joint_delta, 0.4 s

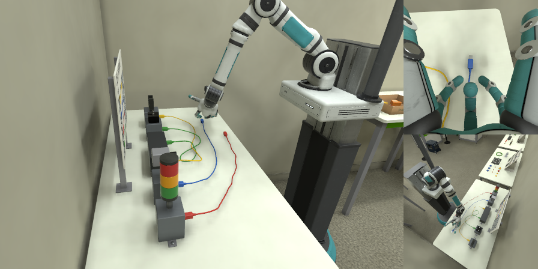R joints 11 47 114 102 -46 117, 495 -262 68, -5 -70 -71, -55 61 -57, 98, tips 0 -125 122, 111 -36 130, 15 20 147, 12 -17 93, -23 -7 147. Torso joints 795. Base. Camera 838 958 597, -23 -86 -46, -97 24 5

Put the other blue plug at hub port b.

R531530472493501504500i500500500m500500500r500500500l500500500 B500500500
